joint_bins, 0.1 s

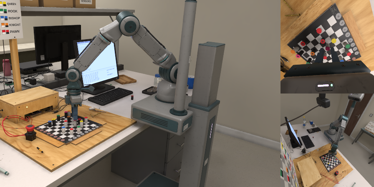R joints -68 44 -19 100 21 39 -23, 365 432 64, 0 1 -100, -88 48 0, 23. Torso joints 547. Base. Camera -580 1248 622, 53 -78 -33, -82 -57 6

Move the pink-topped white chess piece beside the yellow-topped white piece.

128 128 128 128 128 128 128 54 128 128 128 128
